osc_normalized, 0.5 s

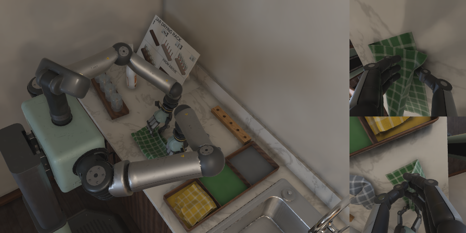R 462 -135 1030, -5 8 -100, -96 25 7, 0, tips 0 -7 146, 23 -1 145, 0 8 149, -23 -3 145. L 509 83 932, -38 2 -92, 90 -23 -37, 30, tips 0 24 145, 23 -23 147, 0 -23 147, -23 -23 147. Base. Camera -118 -777 2320, 42 49 -76, 81 -58 8

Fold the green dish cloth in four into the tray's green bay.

[-0.001, 0.002, 0.000, 0.000, 0.000, 0.000, 1.00, 0.000, 0.000, 0.000, 0.000, 0.000, 0.000, 0.000, 0.000, 0.000, 0.000, 0.000, 0.000, -0.003, 0.038, -0.013, 0.002, -0.189, -0.019, 0.53, 0.000, 0.000, 0.000, 0.000, 0.000, 0.000, 0.000, 0.000, 0.000, 0.000, 0.000, 0.000, 0.000, 0.000, 0.000]
